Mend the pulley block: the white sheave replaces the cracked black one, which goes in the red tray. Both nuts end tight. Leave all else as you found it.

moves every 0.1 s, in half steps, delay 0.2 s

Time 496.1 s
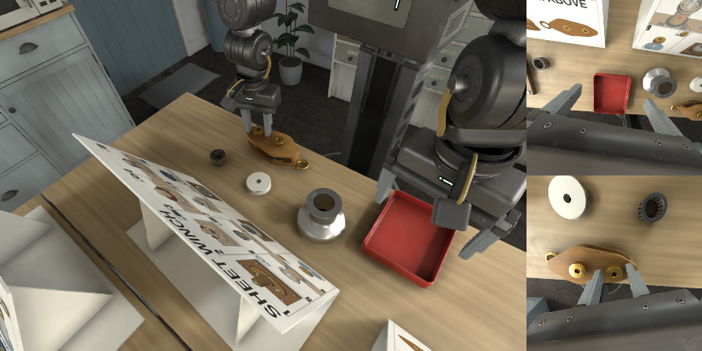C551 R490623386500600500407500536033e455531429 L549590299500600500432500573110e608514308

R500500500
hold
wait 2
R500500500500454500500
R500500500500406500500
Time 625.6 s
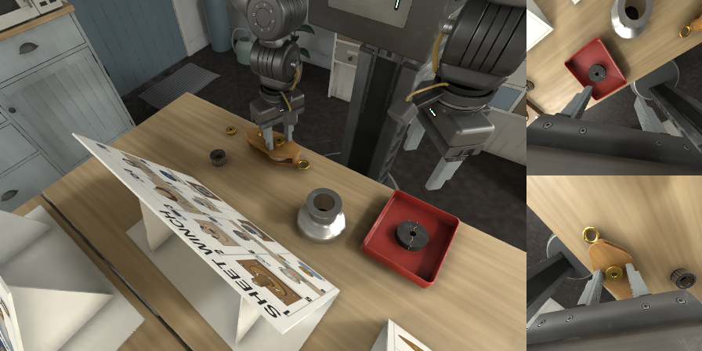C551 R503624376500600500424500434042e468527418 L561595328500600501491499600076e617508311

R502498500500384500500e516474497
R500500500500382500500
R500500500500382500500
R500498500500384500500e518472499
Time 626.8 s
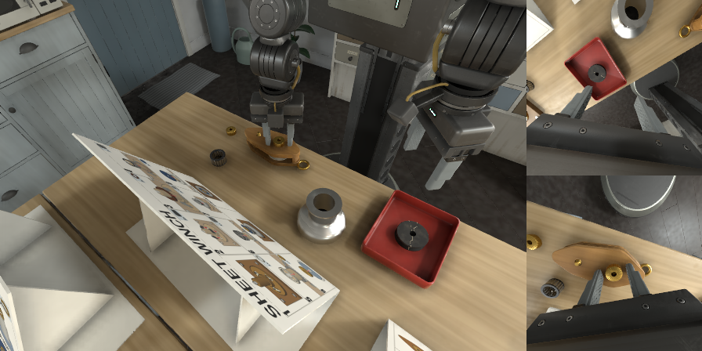C551 R503624376500600500600500497042e475516417 L561595328500600501491499600076e617508311

hold
R498500500500496500500
R500500500500500500460
R500500500500500500460
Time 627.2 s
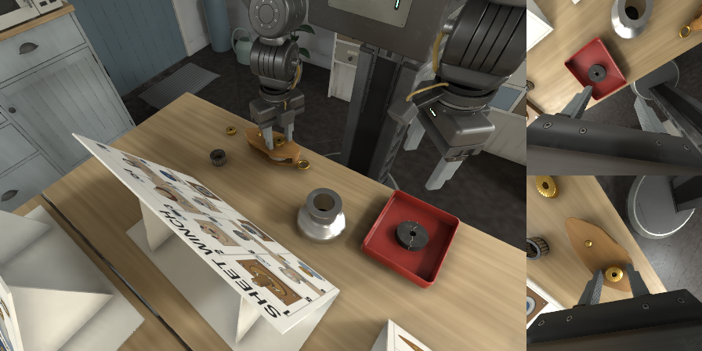C551 R503624376500600500588500547042e475516417 L561595328500600501491499600076e617508311

R500500500500500500460
R500500500500500500462
hold
hold
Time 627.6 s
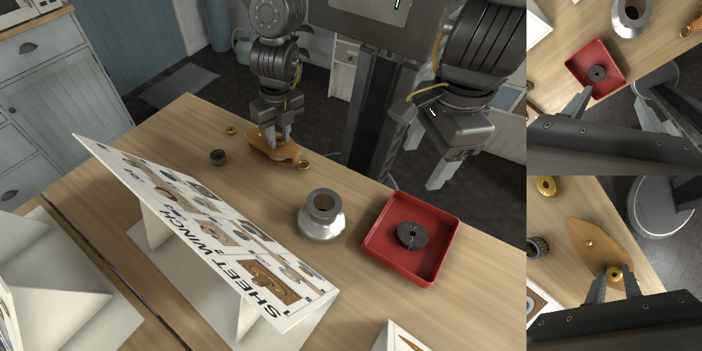C551 R503624376500600500588500548027e475516417 L561595328500600501491499600076e617508311

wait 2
R500504500
R500508500500506500500
R500510500500534500500
R500510500500564500500
R500510500500580500500
R500510500500582500500
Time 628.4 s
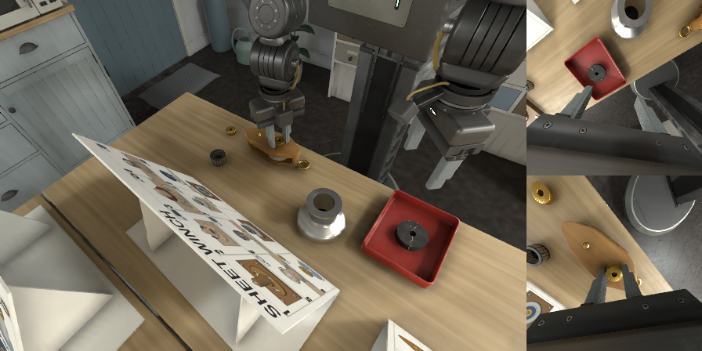C551 R503624376500600500594500533027e474517417 L561595328500600500491500600076e617508311

R500510500500584500500
R500510500500584500500
R500510500500584500500
R500510500500584500500
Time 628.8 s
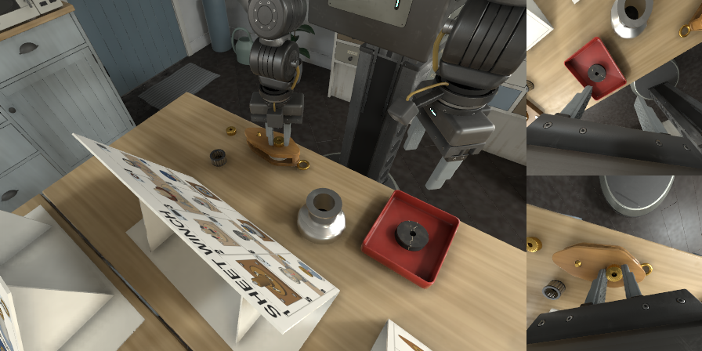C551 R503624376500600500595500469027e470522418 L561595328500600501491499600076e617508311

R500510500500584500500e492522499
R500510500500578500500e494520499
R500510500500550500500e498514498
R500510500500522500500
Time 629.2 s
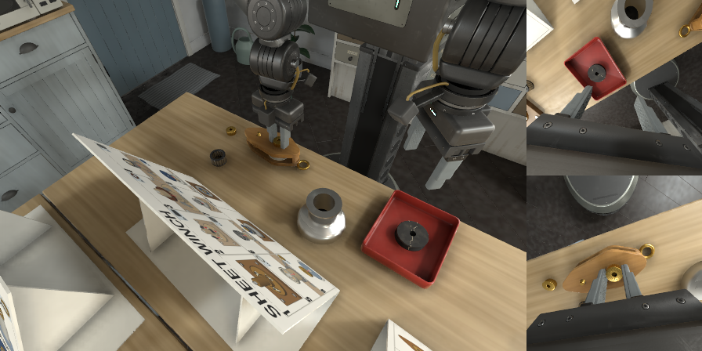C551 R503624376500600500563500422027e469526418 L561595328500600500491499600076e617508311

hold
hold
R500510500500512500500
R500510500500524500500
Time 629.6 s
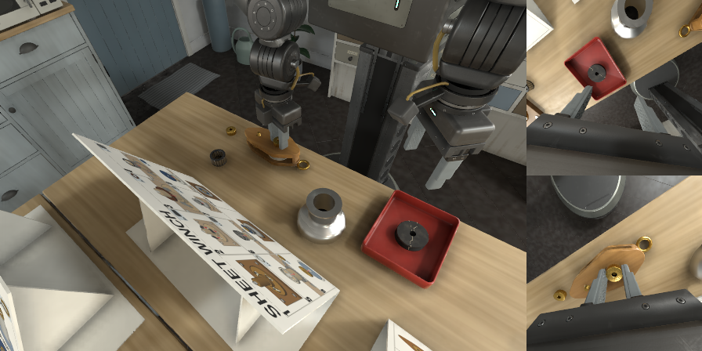C551 R503624376500600500555500416027e468526418 L561595328500600500491500600076e617509311

R500510500500528500500
R500510500500528500500
R500510500500518500500
hold
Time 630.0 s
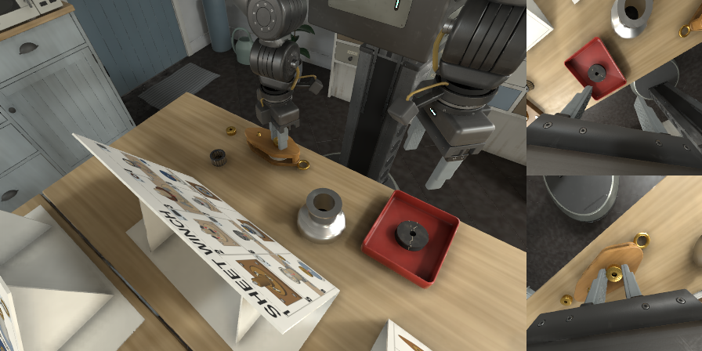C551 R503624376500600500540500408027e468527418 L561595328500600500491500600076e617509311

hold
R500510500500514500500
R500510500500524500500
R500510500500530500500
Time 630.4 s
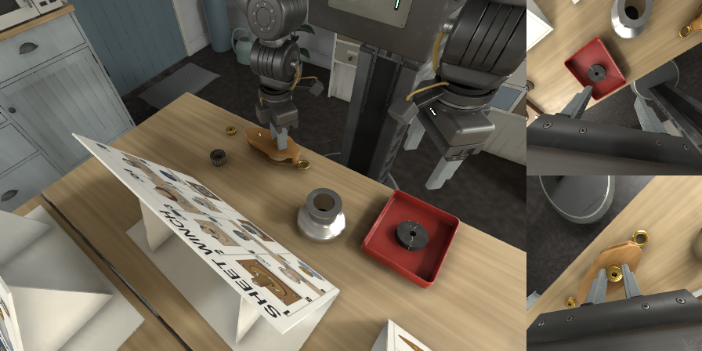C551 R503624376500600500534500406027e468528418 L561595328500600500491500600076e617509311

R500510500500528500500
R500510500500520500500
hold
hold
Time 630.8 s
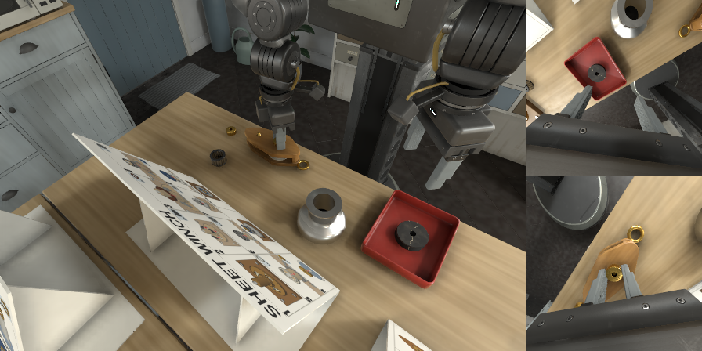C551 R503624376499600500518500402027e467529418 L561595328500600500491499600076e617509311

R500508500500514498500
R500508500500526498500
R500508500502532500500
R500508500502530500500
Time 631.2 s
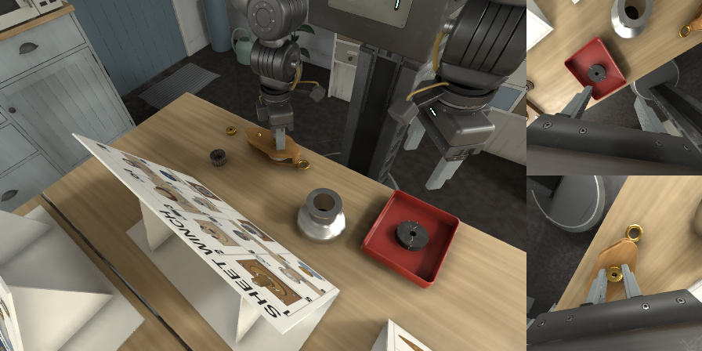C551 R503625376500600499509499400027e467530419 L561595328500600501491499600076e617509311

R500508500500518500500
hold
hold
R498508500500514500500
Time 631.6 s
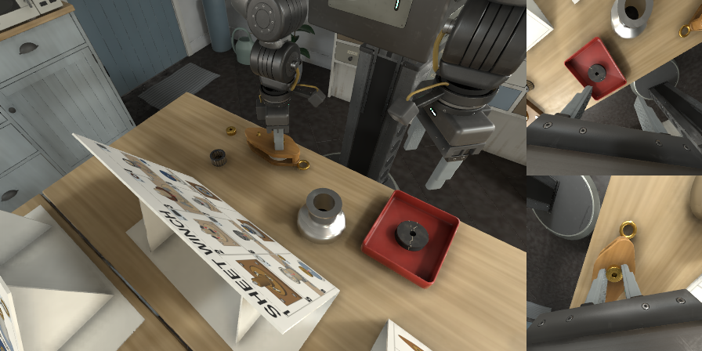C551 R503625376500600500496500400026e467531418 L561595328500600501491499600076e617509311

R498506500500526500500
R498506500500530500500
R500506500500528500500
R500506500500520500500
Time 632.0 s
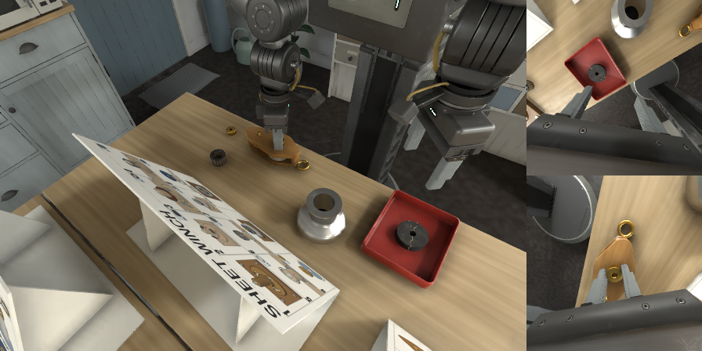C551 R503625376500600500483500401026e466532419 L561595328500600501491499600076e617509311

hold
hold
R500502500
R500498502500502500516
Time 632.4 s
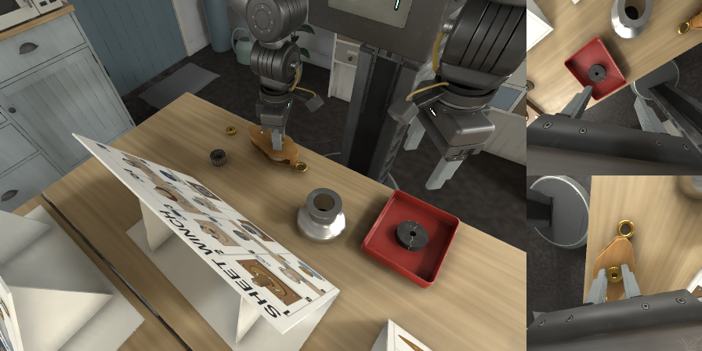C551 R503625376499600500475500403026e466532418 L561595328500600501491499600076e617509311

hold
hold
hold
hold
hold
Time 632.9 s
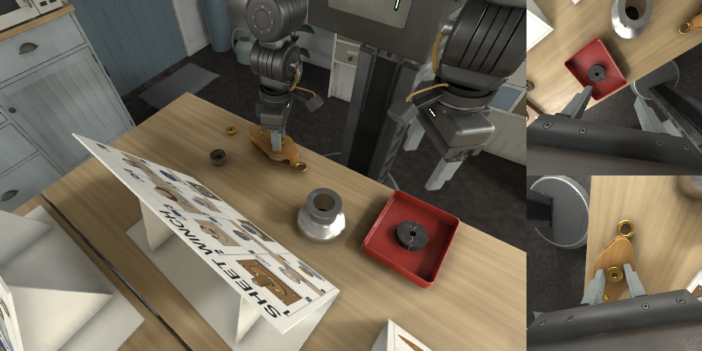C551 R503625376499600500475500403042e466532419 L561595328500600501491499600076e617509311

hold
hold
hold
R502480500500484500500e503474504
R500462500500468500500
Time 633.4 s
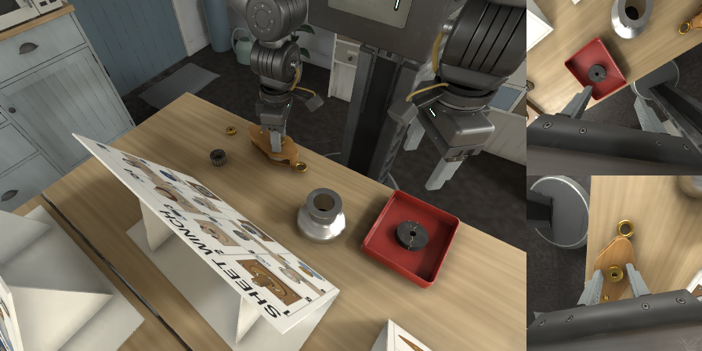C551 R503625376499600500474500403042e466532419 L561595328500600501491499600076e617509311

R491462506500460500500
R478478516500460500500
R471486521500460500500
R469488521500460500500
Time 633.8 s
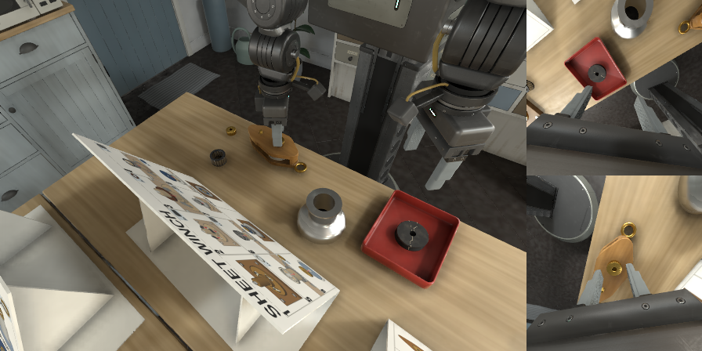C551 R502619376500600500492500400042e466526420 L561595328500600501491499600076e617508311

R467494524502460500500
R466500526502462500500
R464504528500462500500
R464504528500460500500
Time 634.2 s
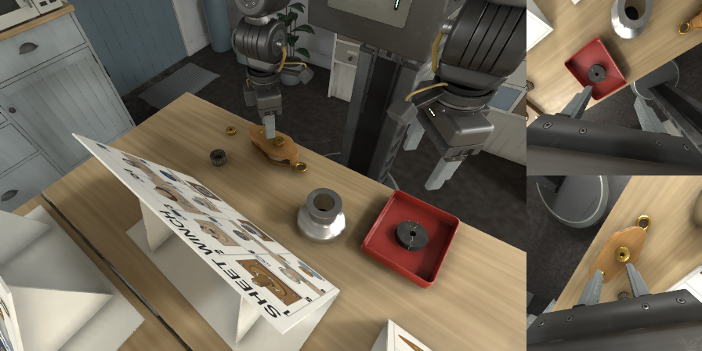C551 R495617382500600500525500403042e460523426 L561595328500600501491499600076e617508311

R462504529500460500500
R464504526500462500500
R466504528500460500500e479490530
R466504526500460500500e481488530
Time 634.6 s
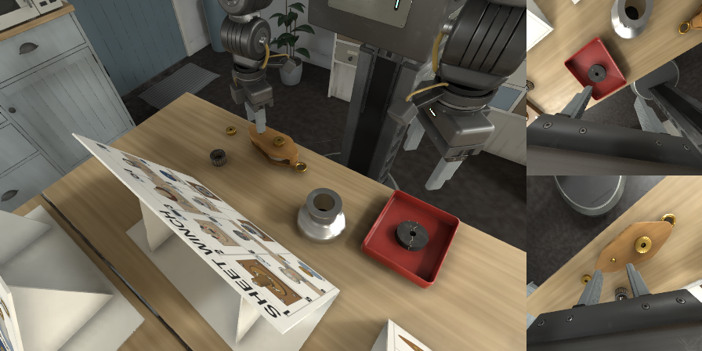C551 R488617386500600500548500412042e456522431 L561595328500600501491499600076e617508311

R464502528500460500500
R464502528500462500500
R462504529500460500500
R466506526500460500500
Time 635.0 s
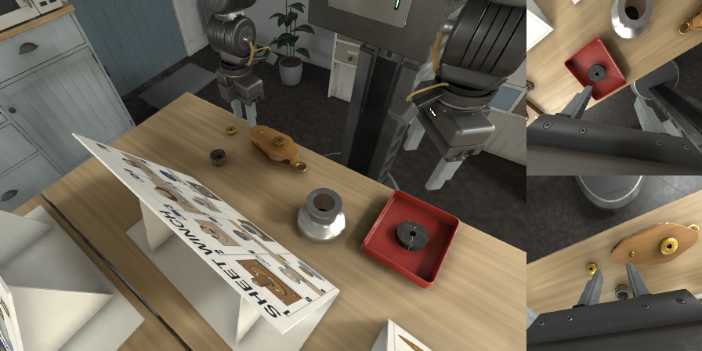C551 R480618393500600500573500432042e450520439 L561595328500600501491499600076e617508311

R473512519500460500500
R482518515500462500500
R486522512500460500500
R486522511500460500500
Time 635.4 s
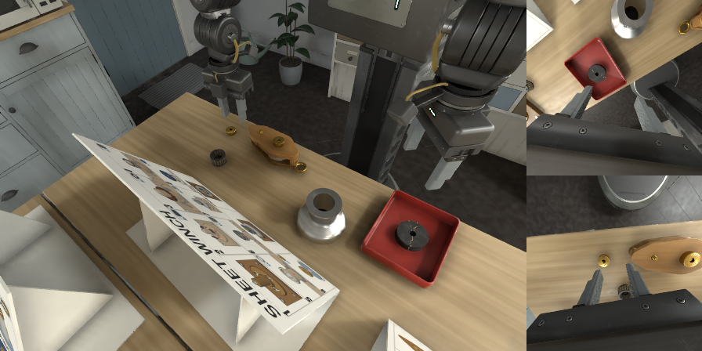C551 R474620397500600500590500456042e447521444 L561595328500600501491499600076e617508311

R484524511500460500500
R486524512500460500500e495508505
R489526510500460500500e500508498
R494528503500462500500
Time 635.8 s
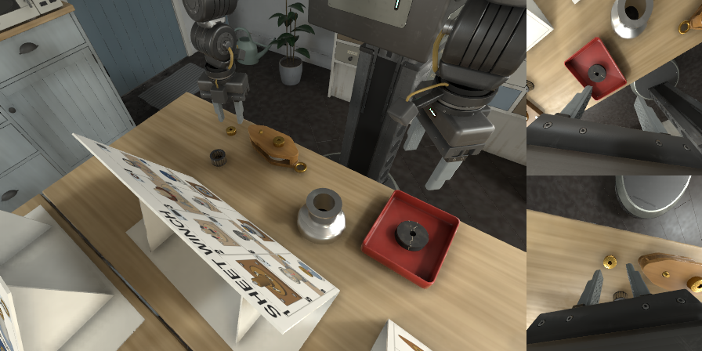C551 R471624399500600500598500480042e446523445 L561595328500600501491499600076e617508311

R498530500500462500500
R498530500500464500500
R498522502500478500500
R500516502
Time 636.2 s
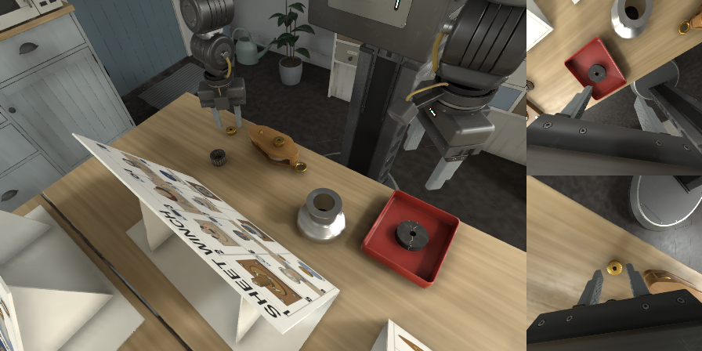C551 R469631401500600500599500511042e445526444 L561595328500600501491499600076e617509311

R500512502
R500510502
R500506500
hold
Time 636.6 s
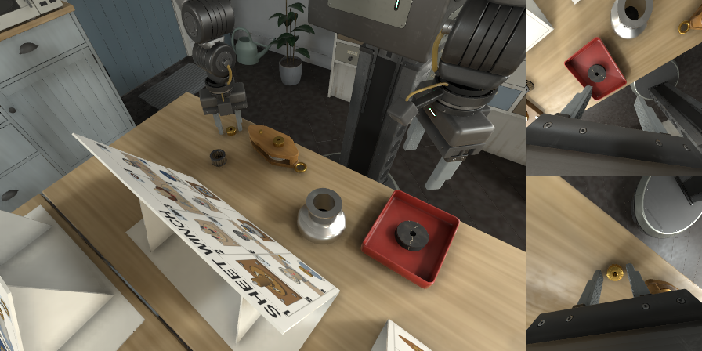C551 R469635401500600500598500518042e445528444 L561595328500600501491499600076e617509311

hold
hold
R502500500500500500492
R502500498500500500460
R502498498500500500460
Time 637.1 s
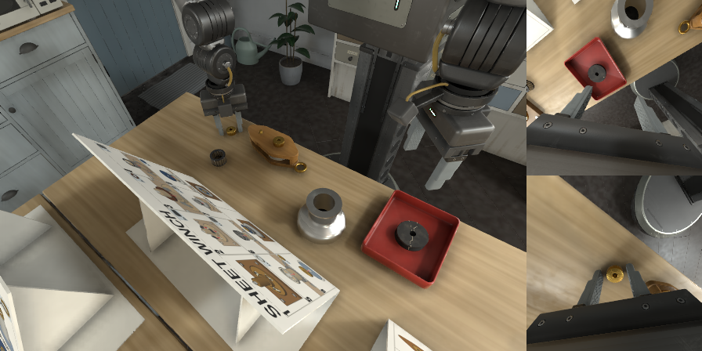C551 R469635401500600500598500517042e445528443 L561595328500600501491499600076e617509311

R502498498500500500462
hold
R500500500
hold
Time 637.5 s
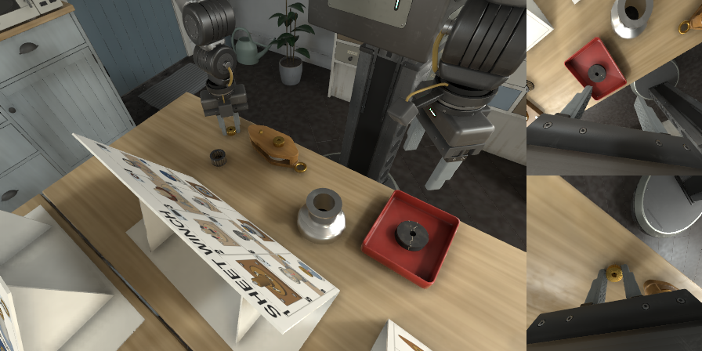C551 R470635400500600500598500518027e445528443 L561595328500600501491499600076e617509311

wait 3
R500492502500484500500
R500484502500466500500
R500478500500460500500
R502478500500460500500
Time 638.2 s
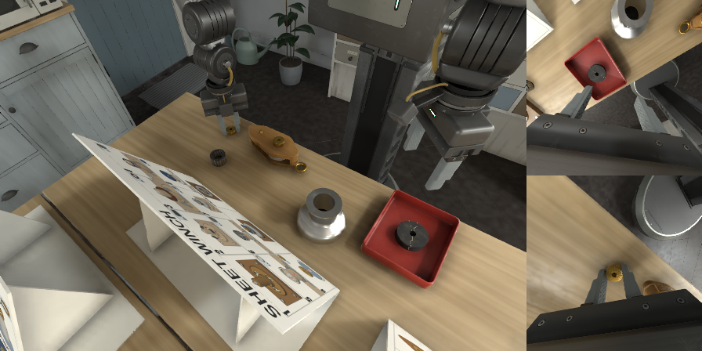C551 R470634400500600500596500529027e445527443 L561595328500600501491499600076e617509311

R502480500500460500500
R502480500500460500500
R502480500500460500500e510474498
R506480497500460500500
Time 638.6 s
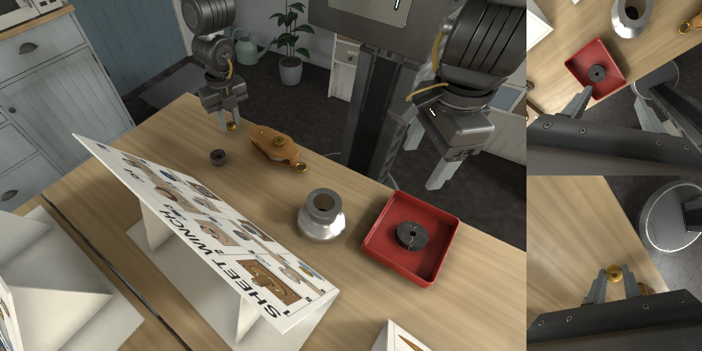C551 R470630400500600500586500552027e446524444 L561595328500600501491499600076e617509311

R507480495500460500500
R506482497500462500500
R506482497500462500500
R506482499500460500500
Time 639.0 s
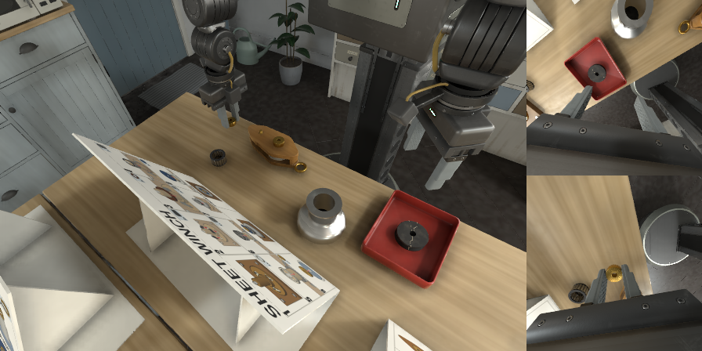C551 R471625400500600500564500576027e448518443 L561595328500600501491499600076e617508311

R506480497500460500500
R508480497500460500500
R513486492500462500500
R516490489500460500500
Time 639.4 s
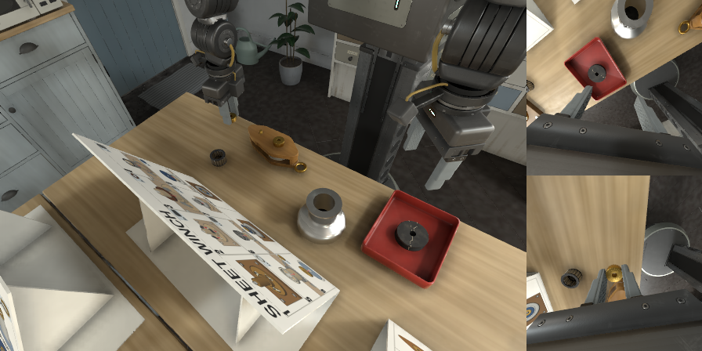C551 R472622399500600500540500592027e450514443 L561595328500600501491499600076e617508311

R520492487500460500500e519484483
R522492486500460500500
R520492487500462500500
R520492487500462498500
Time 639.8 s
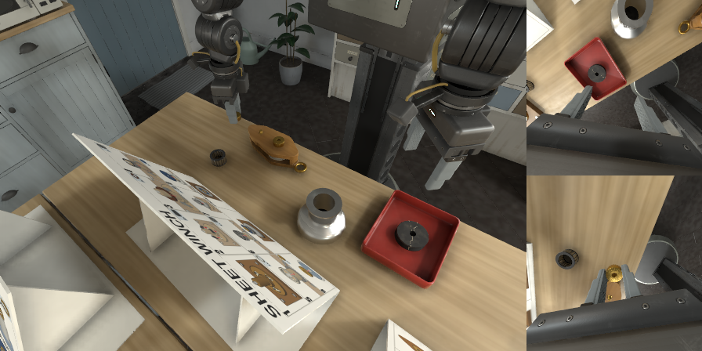C551 R476620397500600500516500599027e453512441 L561595328500600501491499600076e617508311

R520494487500460498500
R522494486500460500500
R524496486500460500500
R528498483500460500500
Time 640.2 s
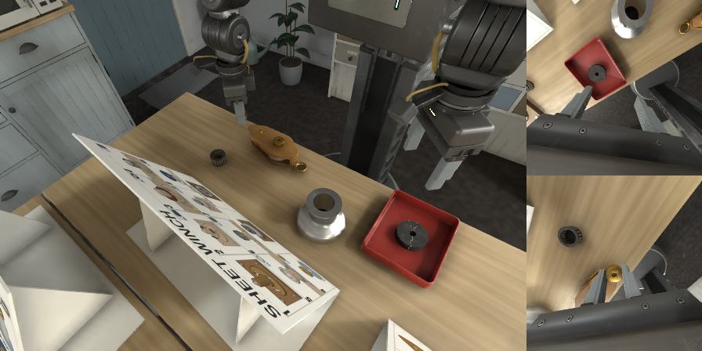C551 R480619394500600500488500599027e456510438 L561595328500600501491499600076e617508311

R530500483500462500500
R527500481500462500500
R527500481500462500500
R526502484500462500500
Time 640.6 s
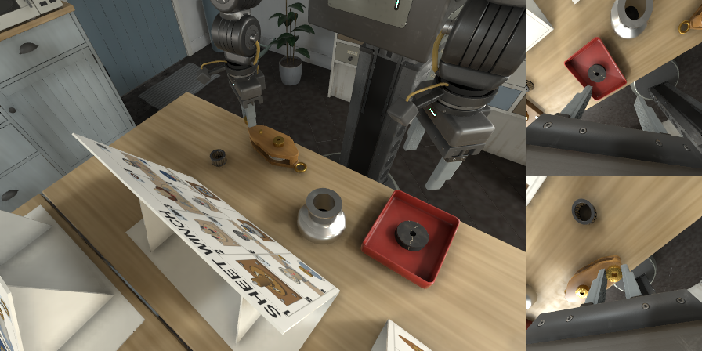C551 R486618390500600500457500590027e461509432 L561595328500600501491499600076e617508311

R522506486500464500500e525496480
R516508489500468500500
R509508494500480500500
R504508499
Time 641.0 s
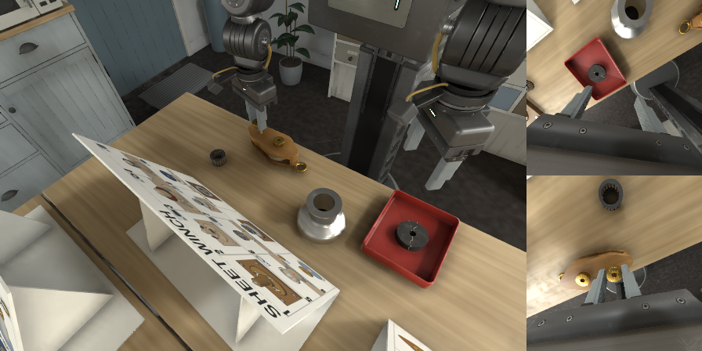C551 R491620387500600501435500576027e466509428 L561595328500600501491499600076e617509311

R500508500
R500506500
hold
R500500502
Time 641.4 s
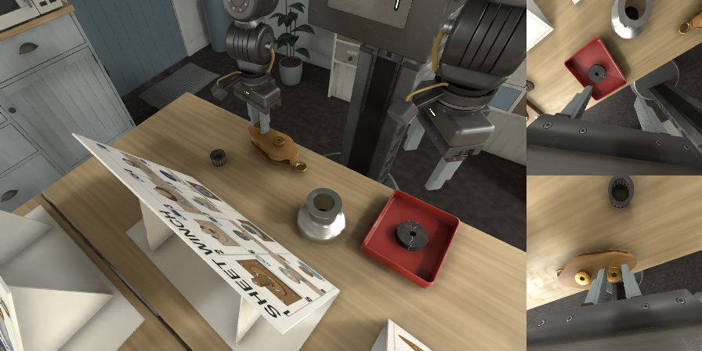C551 R491621387500600500433500574027e467510427 L561595328500600501491499600076e617509311

hold
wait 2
R498502500
R498506500
R500508500
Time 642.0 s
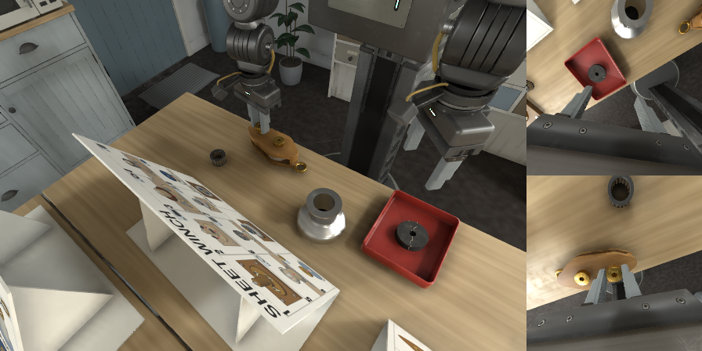C551 R491621387500600500433500574027e467510427 L561595328500600501491499600076e617509311

R500506500
R500506500
R500506500
R500506500
